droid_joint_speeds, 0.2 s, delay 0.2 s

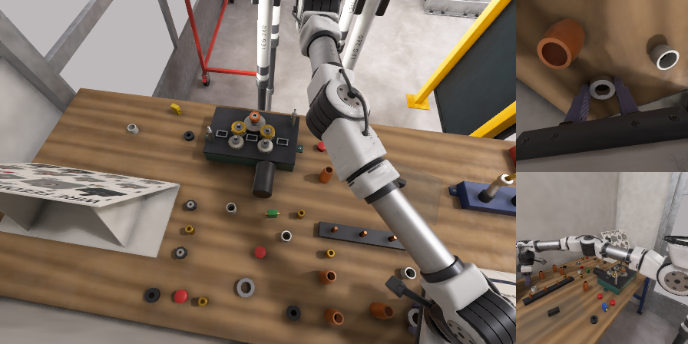R joints -2 96 -106 39 -67 76 143, 908 286 16, 4 19 -98, -97 26 1, 38. Torso joints 591. Base. Camera 911 -53 609, -44 -7 -90, -16 99 0

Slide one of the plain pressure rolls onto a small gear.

[0.35, 0.30, 0.13, 0.57, 0.08, 0.16, -0.21, 0.73, 0.000, 0.000, 0.000, 0.00]
